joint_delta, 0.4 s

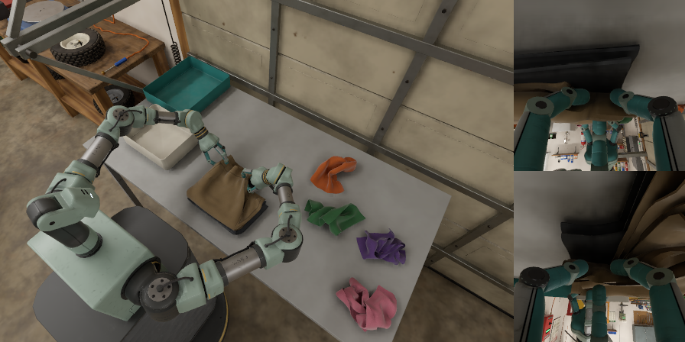R joints 81 33 -93 73 -76 65 35, 594 -75 890, 1 67 -75, -90 33 28, 31, tips 0 -24 146, 20 12 146, -20 11 147. L joints 94 26 -122 65 -41 57 16, 610 76 888, -1 -67 -74, 91 30 -28, 29, tips 0 23 147, 19 -11 146, -19 -11 146. Torso joints 345. Base. Camera 66 -499 1959, 46 33 -83, 58 -82 0

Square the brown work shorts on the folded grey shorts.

R504524504480511535448505t500496501i504502500m496503500 L500525500486490532465501t500500500i500500500m500500500
